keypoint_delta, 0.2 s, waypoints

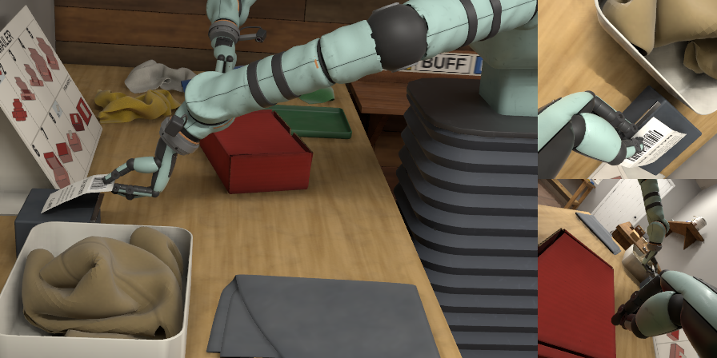R -55 516 1614, -1 95 -31, -5 -31 -95, 0, tips 10 42 102, 17 35 103, 2 42 105. L -205 530 1157, -97 24 -4, -24 -97 -1, 0, tips 14 -32 104, 19 -40 105, 5 -41 105. Base. Camera 645, 3 40 92, 100 -7 0

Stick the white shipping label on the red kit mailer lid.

R500500500t504512494i499494496m502492496 L504483501t501484493i497511495m500505497 B500500500
